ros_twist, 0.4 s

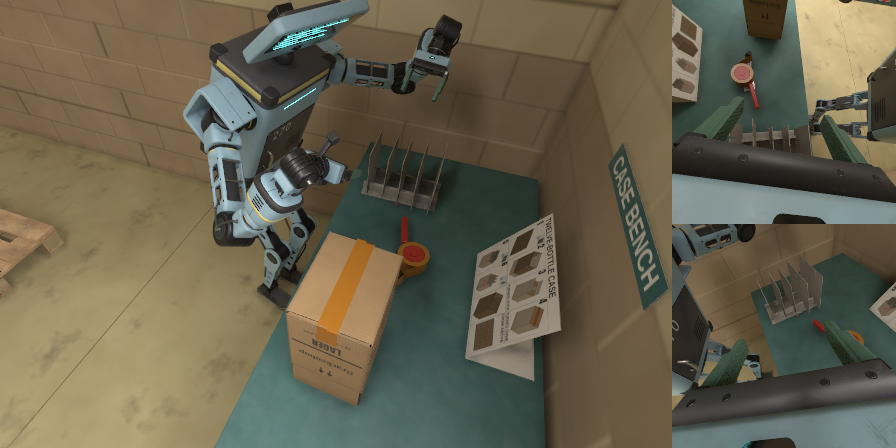R 438 -196 424, -1 87 -50, 100 0 -1, 100. L 470 219 477, 0 -67 -74, -100 0 1, 100. Base. Camera 877 -923 1070, -36 59 -72, 83 55 4

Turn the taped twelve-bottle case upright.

right_twist: {linear: {x: 0.000, y: 0.000, z: 0.000}, angular: {x: 0.00, y: 0.00, z: 0.00}}
right_gripper: {position: 0.100}
left_twist: {linear: {x: 0.000, y: 0.000, z: 0.000}, angular: {x: 0.00, y: 0.00, z: 0.00}}
left_gripper: {position: 0.100}
cmd_vel: {linear: {x: 0.027, y: -0.119}, angular: {z: 0.042}}
